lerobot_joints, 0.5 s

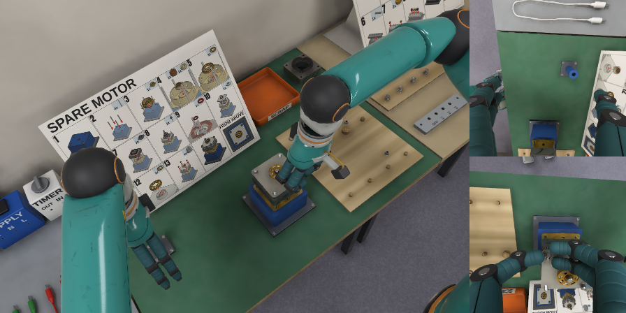R joints 126 58 -70 108 103 -93 -2, 478 -69 126, 9 6 -99, 15 99 7, 7, tips 0 -13 129, 12 10 130, -12 12 131. L joints 132 64 -82 73 -73 101 25, 596 225 172, 0 0 -100, 97 -25 0, 126, tips 0 76 146, 12 -74 147, -12 -74 147. Torso joints 356. Base. Camera 277 262 778, 44 -36 -82, -75 -65 -11
{"right_j1.pos": 125.6, "right_j2.pos": 57.9, "right_j3.pos": -70.1, "right_j4.pos": 107.6, "right_j5.pos": 102.5, "right_j6.pos": -92.6, "right_j7.pos": -1.7, "right_grip.pos": 6, "right_thumb_x.pos": 0.0, "right_thumb_y.pos": -13.0, "right_thumb_z.pos": 129.2, "right_index_x.pos": 11.5, "right_index_y.pos": 10.2, "right_index_z.pos": 129.9, "right_middle_x.pos": -11.5, "right_middle_y.pos": 12.0, "right_middle_z.pos": 131.1, "left_j1.pos": 131.8, "left_j2.pos": 63.9, "left_j3.pos": -81.8, "left_j4.pos": 73.5, "left_j5.pos": -73.3, "left_j6.pos": 101.1, "left_j7.pos": 25.2, "left_grip.pos": 100, "left_thumb_x.pos": 0.0, "left_thumb_y.pos": 75.7, "left_thumb_z.pos": 145.8, "left_index_x.pos": 11.5, "left_index_y.pos": -74.1, "left_index_z.pos": 146.6, "left_middle_x.pos": -11.5, "left_middle_y.pos": -73.9, "left_middle_z.pos": 146.6, "t1.pos": 355.5, "forward.pos": 0.0, "left.pos": 0.0, "turn_left.pos": 0.0}

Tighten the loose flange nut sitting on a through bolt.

{"right_j1.pos": 123.5, "right_j2.pos": 57.9, "right_j3.pos": -67.3, "right_j4.pos": 107.6, "right_j5.pos": 101.4, "right_j6.pos": -94.9, "right_j7.pos": -48.0, "right_grip.pos": 6, "right_thumb_x.pos": 0.0, "right_thumb_y.pos": -13.1, "right_thumb_z.pos": 129.1, "right_index_x.pos": 11.5, "right_index_y.pos": 10.3, "right_index_z.pos": 129.7, "right_middle_x.pos": -11.5, "right_middle_y.pos": 12.6, "right_middle_z.pos": 131.0, "left_j1.pos": 131.9, "left_j2.pos": 63.9, "left_j3.pos": -81.8, "left_j4.pos": 73.4, "left_j5.pos": -73.3, "left_j6.pos": 101.1, "left_j7.pos": 25.2, "left_grip.pos": 100, "left_thumb_x.pos": 0.0, "left_thumb_y.pos": 75.6, "left_thumb_z.pos": 145.9, "left_index_x.pos": 11.5, "left_index_y.pos": -74.0, "left_index_z.pos": 146.7, "left_middle_x.pos": -11.5, "left_middle_y.pos": -73.8, "left_middle_z.pos": 146.7, "t1.pos": 355.0, "forward.pos": 0.0, "left.pos": 0.0, "turn_left.pos": 0.0}
